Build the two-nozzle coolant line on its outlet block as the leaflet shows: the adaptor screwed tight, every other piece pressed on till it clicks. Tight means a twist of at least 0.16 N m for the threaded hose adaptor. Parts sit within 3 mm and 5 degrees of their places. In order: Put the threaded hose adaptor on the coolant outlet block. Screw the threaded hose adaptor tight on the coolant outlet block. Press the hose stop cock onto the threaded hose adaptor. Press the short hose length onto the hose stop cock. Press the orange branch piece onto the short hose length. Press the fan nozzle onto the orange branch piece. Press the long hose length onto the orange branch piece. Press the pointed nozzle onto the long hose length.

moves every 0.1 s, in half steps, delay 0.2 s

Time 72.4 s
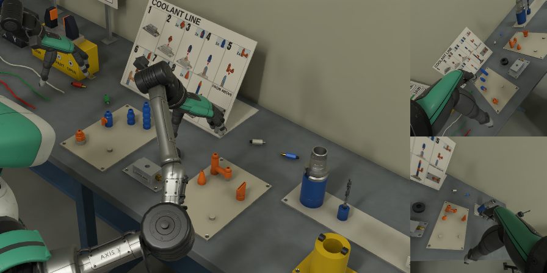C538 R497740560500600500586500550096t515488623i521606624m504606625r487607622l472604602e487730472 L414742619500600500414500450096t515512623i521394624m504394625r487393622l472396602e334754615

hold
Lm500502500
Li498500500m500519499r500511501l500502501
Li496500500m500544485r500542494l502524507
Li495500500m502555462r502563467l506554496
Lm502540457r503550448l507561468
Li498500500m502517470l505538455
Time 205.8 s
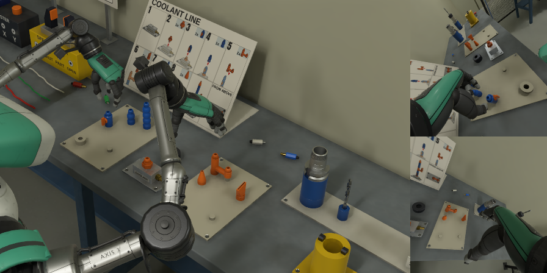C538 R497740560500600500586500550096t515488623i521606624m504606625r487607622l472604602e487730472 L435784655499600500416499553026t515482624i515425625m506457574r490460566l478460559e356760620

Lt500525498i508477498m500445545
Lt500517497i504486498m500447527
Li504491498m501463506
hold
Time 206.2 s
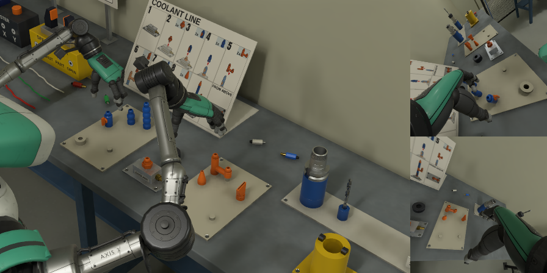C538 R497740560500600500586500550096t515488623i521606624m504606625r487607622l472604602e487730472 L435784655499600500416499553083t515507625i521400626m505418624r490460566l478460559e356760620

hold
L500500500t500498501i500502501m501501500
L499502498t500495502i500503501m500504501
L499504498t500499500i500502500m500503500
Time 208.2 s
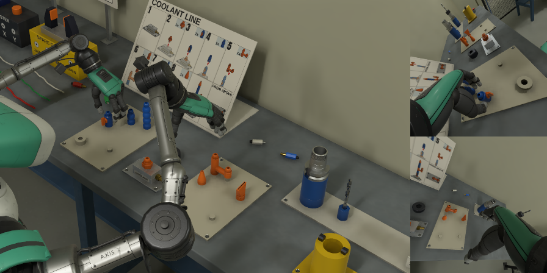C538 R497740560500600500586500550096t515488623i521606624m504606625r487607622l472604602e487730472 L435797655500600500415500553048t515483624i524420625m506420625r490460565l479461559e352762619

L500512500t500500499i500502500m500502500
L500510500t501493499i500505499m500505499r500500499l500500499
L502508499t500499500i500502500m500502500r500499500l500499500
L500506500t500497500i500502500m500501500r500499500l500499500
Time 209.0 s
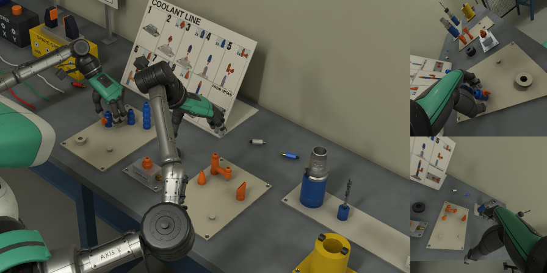C538 R497740560500600500586500550096t515488623i521606624m504606625r487607622l472604602e487730472 L435801655500600500415500553031t515474623i523428625m506427624r490460565l479461559e352763619

hold
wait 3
Lt500495500i500505500m500505500
Lt500489500i500511500m500511500
Li500512500m500512500
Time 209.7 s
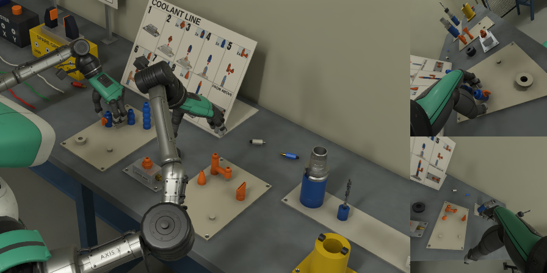C538 R497740560500600500586500550096t515488623i521606624m504606625r487607622l472604602e487730472 L435801655500600500415500553038t515479624i524427625m506426625r490460566l478461559e352763619

Lt500491500i500505500m500505500
Lt500503500i500504500m500505500
Lt501489497i499506498m500505498r500500499l501499499
Lt503475490i498514495m500512494r500500497l501499498
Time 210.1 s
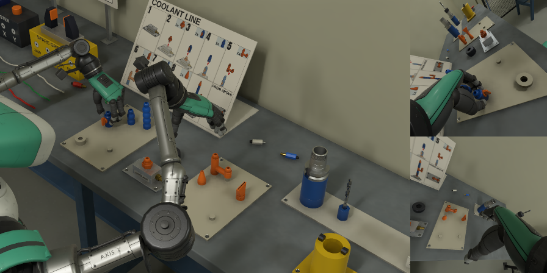C538 R497740560500600500586500550096t515488623i521606624m504606625r487607622l472604602e487730472 L435801655500600500415500553021t515472624i524436626m506436625r490460566l478461559e352763619

Lt504464484i497517493m499514492l501500497
Lt504467485r500500497l500500497
Lt504467485i497518493m499515493r500500497
Lt503474490i498515495m500511495r500500497l501499498
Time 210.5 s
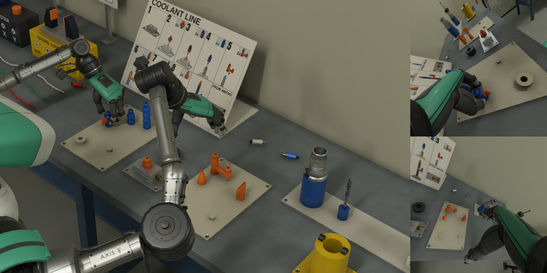C538 R497740560500600500586500550096t515488623i521606624m504606625r487607622l472604602e487730472 L435801655500600500415500553016t515469623i523438625m506439624r490460563l479461557e352763619

Lt502479493i499513496m501509497r500500497l501499498
Lt502481494i499512496m501508497l500499498
Lt501482494i498511496r500499497l500500498
Lt501483495i498510497m499508497l500500498
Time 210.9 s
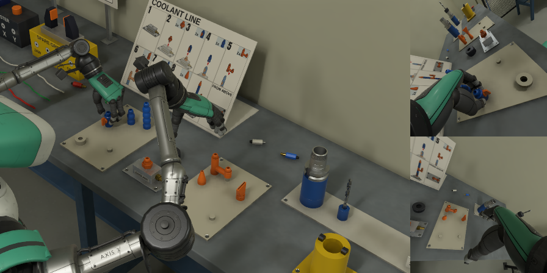C538 R497740560500600500586500550096t515488623i521606624m504606625r487607622l472604602e487730472 L435801655500600500415500553017t515470624i524438625m506438625r490460559l479460554e352763619

Lt501484495i498509497m499507497l500499498
Lt502484495r499499499
Lt503476492i498513496m500510496
Lt503475491i498514495m500511495r500499499
Lt503474490i498515495m500512495r500498499
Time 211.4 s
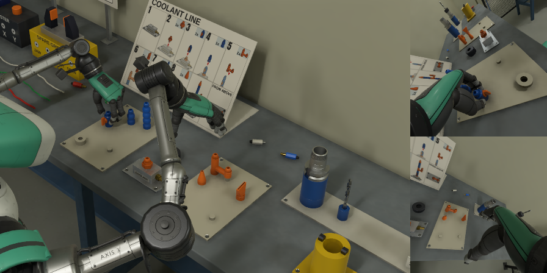C538 R497740560500600500586500550096t515488623i521606624m504606625r487607622l472604602e487730472 L435801655500600500415500553017t515470624i524438625m506438625r490459557l478459551e352763619

hold
hold
hold
hold
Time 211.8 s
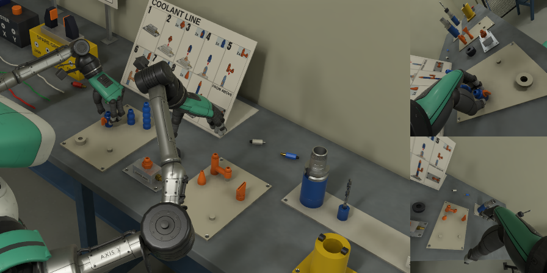C538 R497740560500600500586500550096t515488623i521606624m504606625r487607622l472604602e487730472 L435801655500600500415500553016t515469624i525438625m506438625r490457556l478459551e352763619

hold
L500494500
L500490500t505474491
L500484500
L499478498
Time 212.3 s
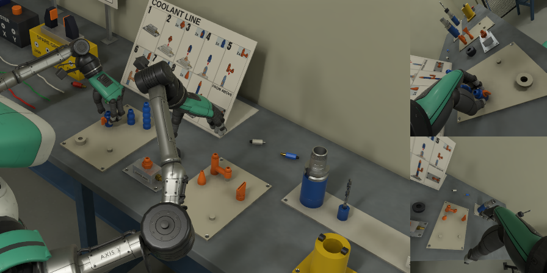C538 R497740560500600500586500550096t515488623i521606624m504606625r487607622l472604602e487730472 L435800655500600500415500553016t515469624i525438625m506438625r490457556l478459551e352762619

L499470498
L500464500
L500460500
L500460497
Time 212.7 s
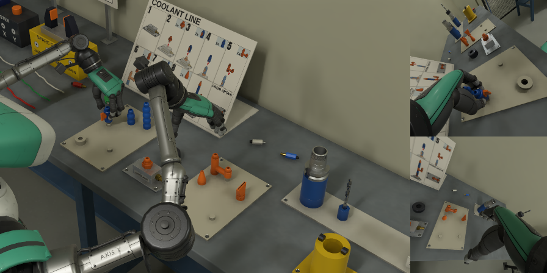C538 R497740560500600500586500550096t515488623i521606624m504606625r487607622l472604602e487730472 L435795655500600500415500553016t516469624i525438625m506439625r490457556l478459551e352762619

L502454493
L508448488t504474490i496516494
L515450474500498500500
L522458461
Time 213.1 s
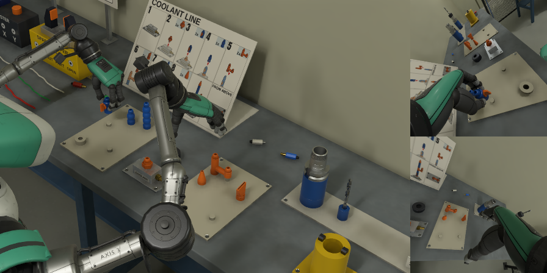C538 R497740560500600500586500550096t515488623i521606624m504606625r487607622l472604602e487730472 L436785653500600500415500553016t516469624i525438625m506439625r490457556l478459551e354759620

L529468450
L536476444
L537484438e506498501
L537490435e503498500
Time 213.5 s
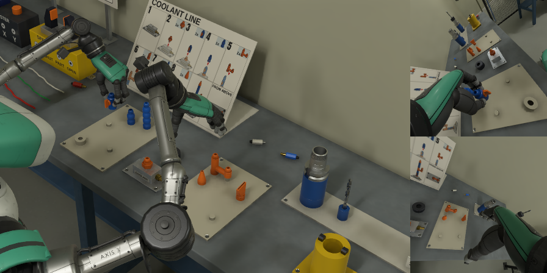C538 R497740560500600500586500550096t515488623i521606624m504606625r487607622l472604602e487730472 L441777644500600501414500552016t516469624i524438625m506439625r490457556l478459551e356759620

L536492434
L539496431
L537496432499498498500
L537496435
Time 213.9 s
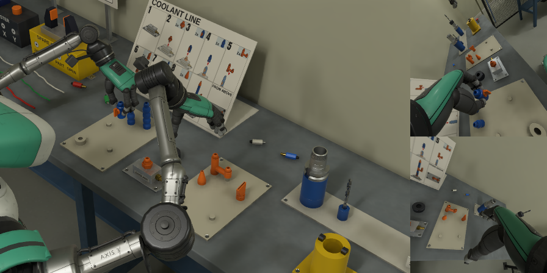C538 R497740560500600500586500550096t515488623i521606624m504606625r487607622l472604602e487730472 L448776632500600500415500552016t516469624i524438625m506439625r490457556l478459551e357759620

L537498438
L538498440
L538502442
L533506446
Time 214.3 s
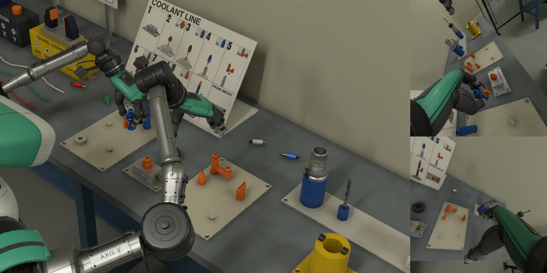C538 R497740560500600500586500550096t515488623i521606624m504606625r487607622l472604602e487730472 L456776618501600500414500551016t516469624i524438625m506439625r490457556l478459551e361761620

L530508449500498500500
L528510453
L524516460
L518522469e509504498
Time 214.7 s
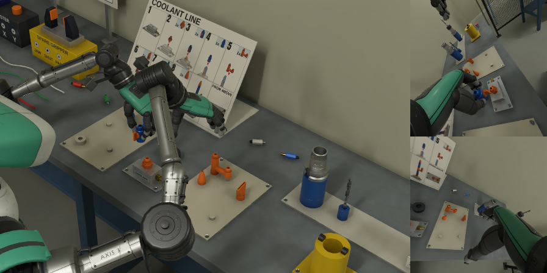C538 R497740560500600500586500550096t515488623i521606624m504606625r487607622l472604602e487730472 L463777607500600500414500550016t516469624i524438625m506439625r490457556l478459551e367763620

L512526480
L505526488
L502522496
L500514500
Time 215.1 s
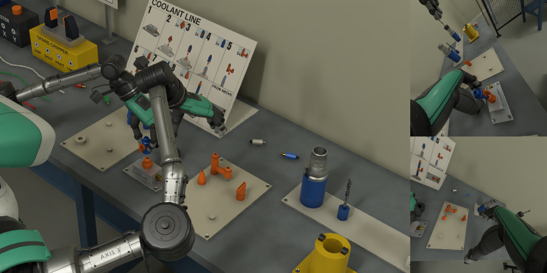C538 R497740560500600500586500550096t515488623i521606624m504606625r487607622l472604602e487730472 L467783601500600500414500550016t516469624i524438625m506439625r490457556l478459551e370765619

hold
hold
hold
hold
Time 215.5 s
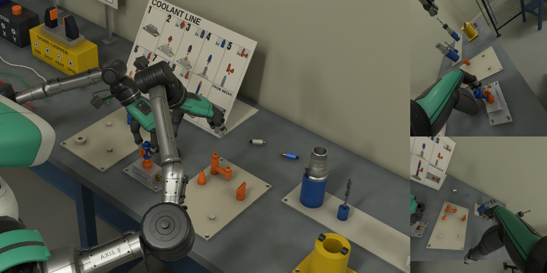C538 R497740560500600500586500550096t515488623i521606624m504606625r487607622l472604602e487730472 L467784601500600500414500550016t516469624i524438625m506439625r490457556l478459551e370765619

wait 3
L500500500498498501500
L500502500498496504500
L500502500
L500502500
L498504501
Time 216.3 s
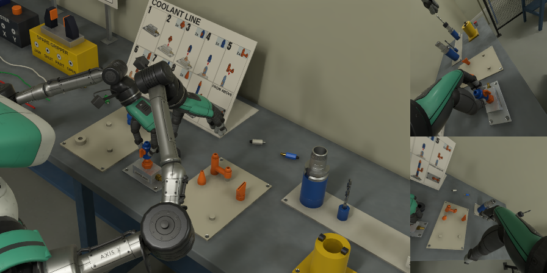C538 R497740560500600500586500550096t515488623i521606624m504606625r487607622l472604602e487730472 L467785601499600499413499549016t516469624i524438625m506439625r490457556l478459551e370765619

L500506500
L499504498
L499504498m499511496
hold
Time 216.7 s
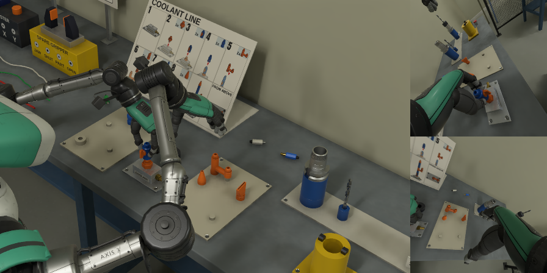C538 R497740560500600500586500550096t515488623i521606624m504606625r487607622l472604602e487730472 L467786601499600499413499549016t516469624i524438625m506439625r490457556l478459551e370766619

L500502500
L500502500
L500504500
hold
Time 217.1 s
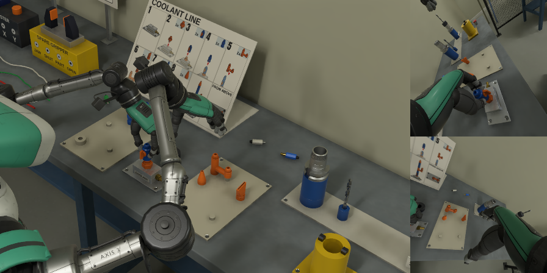C538 R497740560500600500586500550096t515488623i521606624m504606625r487607622l472604602e487730472 L467787601499600499413499549016t516469624i524438625m505439625r490457556l478459551e370766619

L499502498
hold
hold
L500500500
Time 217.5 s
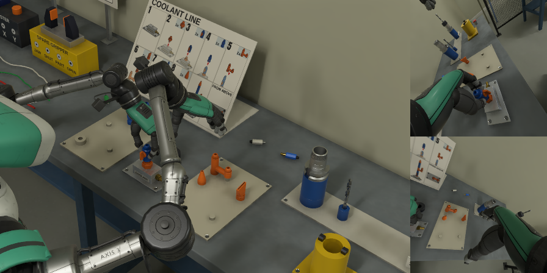C538 R497740560500600500586500550096t515488623i521606624m504606625r487607622l472604602e487730472 L467787601499600499413499549016t516469624i524438625m505439625r490457556l478459551e369766619

L500502500
Lt503473489
L500502500
L500502500
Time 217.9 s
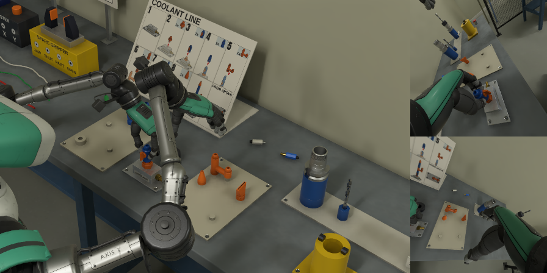C538 R497740560500600500586500550096t515488623i521606624m504606625r487607622l472604602e487730472 L467788601499600499413499549016t516469624i524438625m505439625r490457556l478459551e369766619

L500502500
L500502500
L497502500
L497502500
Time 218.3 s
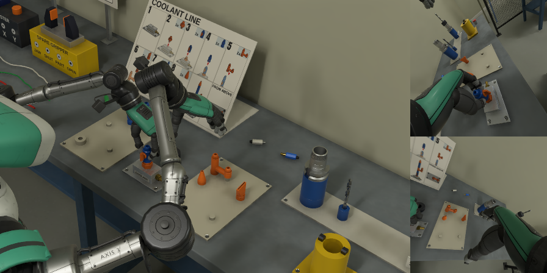C538 R497740560500600500586500550096t515488623i521606624m504606625r487607622l472604602e487730472 L467788601499600499413499549016t515469624i524438625m505439625r490457556l478459551e369766619

hold
L500504500t503472489i497517494m500512495
Lt504469486i497519492m500513493
L500506500t504465484i497521492m500515493
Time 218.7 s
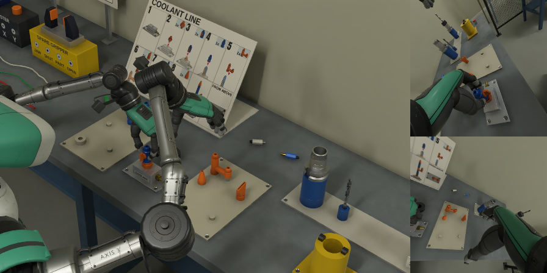C538 R497740560500600500586500550096t515488623i521606624m504606625r487607622l472604602e487730472 L467788601499600499413499549016t515469624i524438625m505439625r490457556l478459551e369767619

Lt505464482i497522491m500516492
hold
L498506501
hold
L499508498
hold
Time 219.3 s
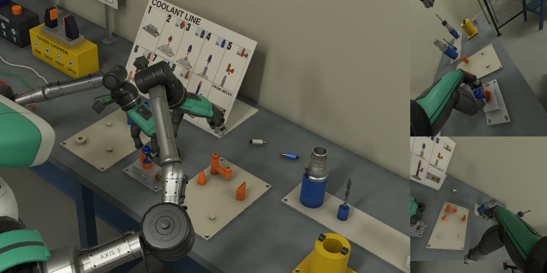C538 R497740560500600500586500550096t515488623i521606624m504606625r487607622l472604602e487730472 L467789601499600499413500549016t516469624i525438625m507439625r490457556l478459551e369767619

hold
L499506498
L499504498
hold
L499502498
L499500498
L499498498
hold
L497498500
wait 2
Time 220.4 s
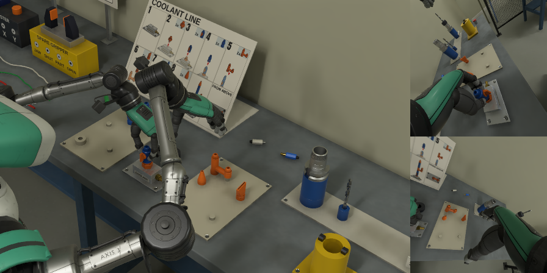C538 R497740560500600500586500550096t515488623i521606624m504606625r487607622l472604602e487730472 L467789601499600499413500549016t516469624i525438625m507439625r490457556l478459551e369767619

hold
hold
hold
L499496498
hold
L499494498
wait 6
L499498498
hold
hold
hold
L499498498500500500500
hold
hold
hold
L499498498500500500500
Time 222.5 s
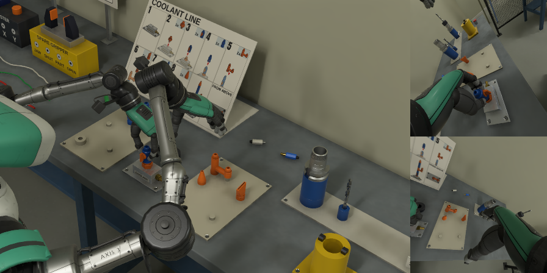C538 R497740561500600500586500550096t515488623i521606624m504606625r487607622l472604602e487730472 L467789601499600499412500548016t516469624i525438625m507439625r490457556l478459551e369767619

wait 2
Lt504464483i495523490m499516493
Lt503471488i496518493m499513494
Lt501488497i498507498m500505498
Lt500501500i501500500m500499500
Li500499500
Lt500501500i500498500m500498500
Lt500501500i500498500m500498500
Lt500504500i500495500m500495500r500501501l500500501
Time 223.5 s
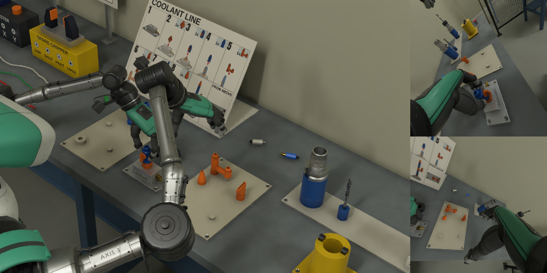C538 R497740560500600500586500550096t515488623i521606624m504606625r487607622l472604602e487730472 L467789601499600499412500548021t516472624i525436626m507437626r490457556l478459551e369767619

L500500500t500509500i499491500m500489500r500502503l500500503
Lt500509500i499491500m500489500r500503504l500501503
Lm500493500r500501506l501502505
Ll500501503
Lr500500502l500500503
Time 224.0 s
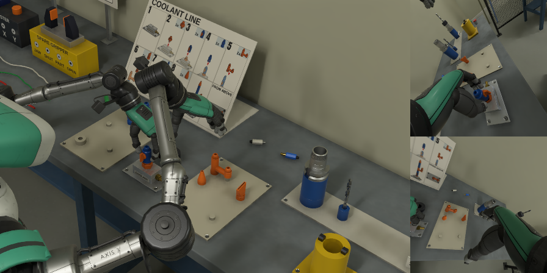C538 R497740560500600500586500550096t515488623i521606624m504606625r487607622l472604602e487730472 L467789601499600499413500548040t516480624i524426626m507425626r490460560l478459554e369767619

Lt499500500r500500502l500500502
Lr500500502
Lr500500502
Lr500500502l501500501
hold
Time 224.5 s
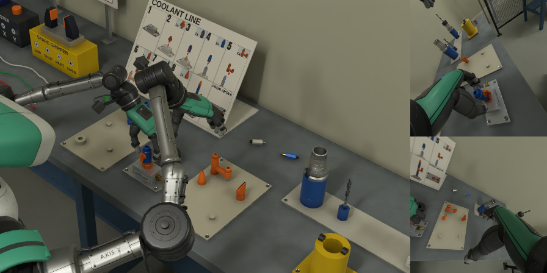C538 R497740560500600500586500550096t515488623i521606624m504606625r487607622l472604602e487730472 L467789601499600499413500548042t515482624i524425626m507424626r490460565l478460558e369767619

L500498500
L500492500l500501501
L500482500
L499474498500500503500
L499470498
L500464500
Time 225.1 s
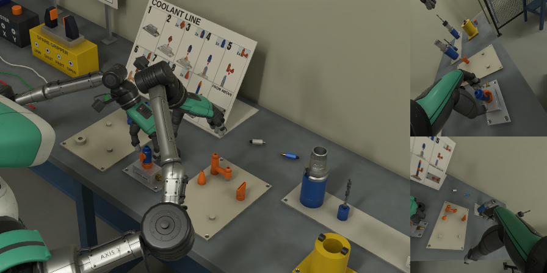C538 R497740560500600500586500550096t515488623i521606624m504606625r487607622l472604602e487730472 L467787601499600499413500548042t515482624i524425626m507424626r490460566l479461560e369766619

L501456502
L498454504
L495454512502498499500
L490462529
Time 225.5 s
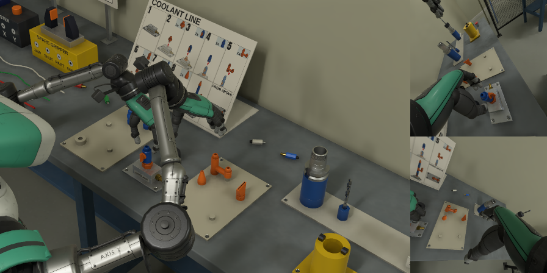C538 R497740560500600500586500550096t515488623i521606624m504606625r487607622l472604602e487730472 L467780601498600499413499548042t515482624i524425626m507424626r490460566l479461560e372764619

L484472547500496500500
L481484558500496500500
L479490565500496500500
L477494569500494500500
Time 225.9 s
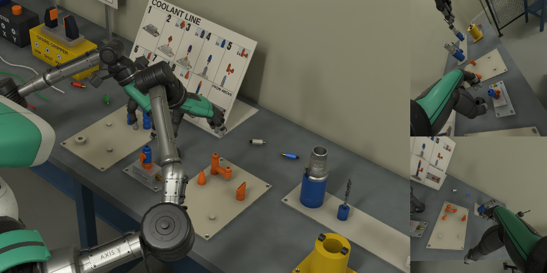C538 R497740560500600500586500550096t515488623i521606624m504606625r487607622l472604602e487730472 L465771608499600499411499546042t515482624i524425626m507424626r490460566l479461560e371761620

L477494572
L478496573502496499500
L478498573502494499500
L478502576502494499500e488488502
